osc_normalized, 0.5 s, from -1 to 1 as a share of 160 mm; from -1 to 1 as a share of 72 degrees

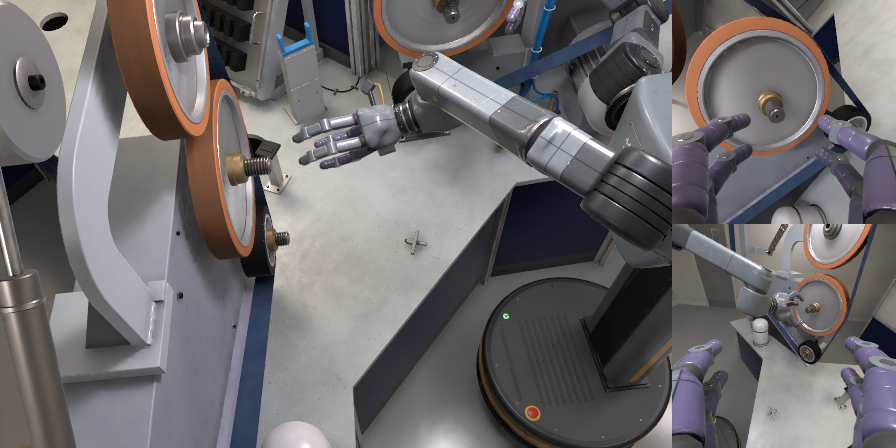R 363 -370 1403, 69 63 -36, 70 -70 13, 151, tips 22 -87 176, 22 87 176, -22 87 176, -22 -87 176. L 723 -130 1291, 94 -3 -34, -31 -50 -81, 85, tips 22 52 176, 22 -52 176, -22 -52 176, -22 52 176. Camera 669 640 2187, 3 -55 -83, -99 9 -9

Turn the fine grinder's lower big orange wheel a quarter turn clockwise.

done
